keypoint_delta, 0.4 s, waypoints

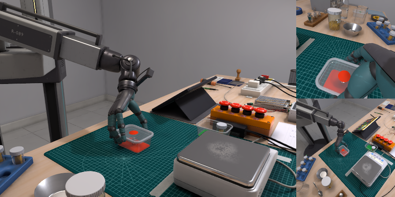R -43 308 637, 40 87 -30, -65 3 -76, 83, tips 15 -1 122, 22 95 122, 4 98 123, -12 96 120, -28 95 102. Camera 353, 0 30 95, 100 0 0

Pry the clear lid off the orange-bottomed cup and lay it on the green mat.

R500493500497500496504500504t500504500i499499500m500499500r500498500l500497502
